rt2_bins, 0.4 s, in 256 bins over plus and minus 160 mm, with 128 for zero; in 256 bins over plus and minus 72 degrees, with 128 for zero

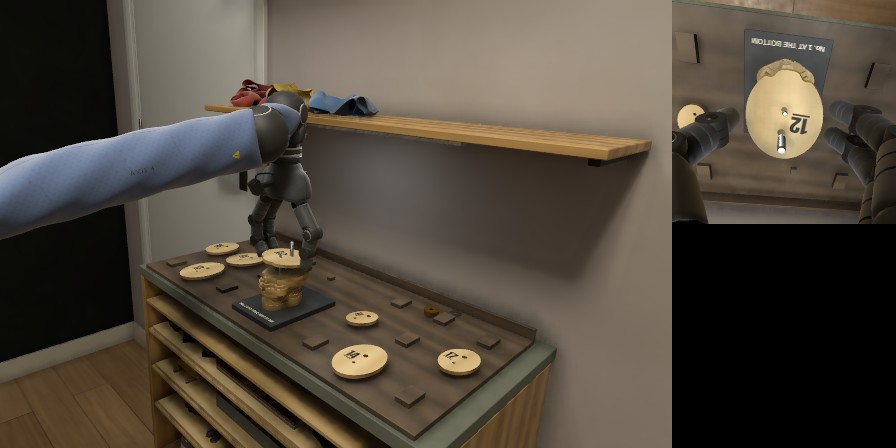R 887 -432 127, 3 0 -100, 21 98 1, 88, tips 0 -56 177, 15 54 178, -15 54 178. Base. Camera 178 -945 441, 83 48 -28, 50 -86 4

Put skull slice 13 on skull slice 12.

0 130 158 148 128 128 128 108 128 128 128 128 128 128 128 128 128 128 128 128
